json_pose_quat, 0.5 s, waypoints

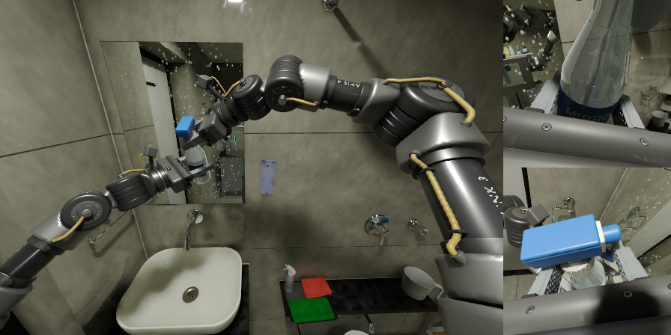R 632 -50 1544, 56 68 -47, 81 -35 46, 60. L 666 -84 1460, 35 -92 17, -85 -39 -34, 56. Base. Head -22 20. Camera 137 -35 1625, 87 -35 -34, -37 -93 0
{"right": {"position": [0.632, -0.050, 1.544], "rotation": [0.084, -0.646, -0.563, -0.508], "gripper": 0.060}, "left": {"position": [0.666, -0.084, 1.460], "rotation": [0.316, 0.458, -0.452, 0.697], "gripper": 0.056}, "base": [0.000, 0.000, 0.000], "head": [-0.384, 0.352]}

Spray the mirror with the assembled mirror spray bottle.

{"right": {"position": [0.634, -0.043, 1.545], "rotation": [0.091, -0.639, -0.571, -0.507], "gripper": 0.046}, "left": {"position": [0.670, -0.076, 1.460], "rotation": [0.311, 0.469, -0.446, 0.696], "gripper": 0.048}, "head": [-0.382, 0.354]}
